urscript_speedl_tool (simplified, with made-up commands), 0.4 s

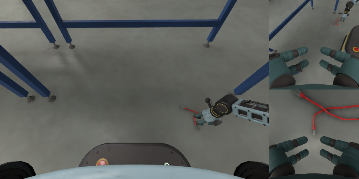R 391 704 235, 0 100 -1, 100 0 7, 26, tips 19 -21 109, 19 21 109, -19 21 109, -19 -21 109. L -381 237 260, 60 66 45, 50 13 -86, 26, tips 19 21 109, 19 -21 109, -19 -21 109, -19 21 109. Base. Head 0 57. Camera 799, 0 84 54, 100 0 0

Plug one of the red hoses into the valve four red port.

right: speedl(in_tool([0.028, -0.001, 0.052, 0.00, 0.00, -0.02]), a=5)
right: rq_move(195)
right: set_thumb([0.000, 0.000, 0.000])
right: set_index([0.000, 0.000, 0.000])
right: set_middle([0.000, 0.000, 0.000])
right: set_ring([0.000, 0.000, 0.000])
left: speedl(in_tool([0.000, 0.000, 0.000, 0.00, 0.00, 0.00]), a=5)
left: rq_move(195)
left: set_thumb([0.000, 0.000, 0.000])
left: set_index([0.000, 0.000, 0.000])
left: set_middle([0.000, 0.000, 0.000])
left: set_ring([0.000, 0.000, 0.000])
set_base([0.000, 0.000, 0.000])
set_head([0.00, 0.00])
